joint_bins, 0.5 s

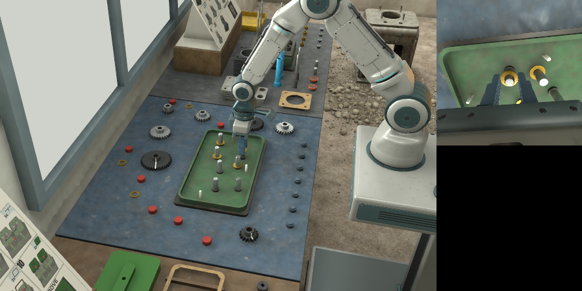R joints 6 39 1 115 -2 26 -3, 514 -40 45, 0 0 -100, 0 100 0, 28. Torso joints 518. Base. Camera 282 1265 1039, 19 -78 -60, -97 -24 1

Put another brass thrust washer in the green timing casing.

128 134 128 127 128 123 128 53 128 128 128 128
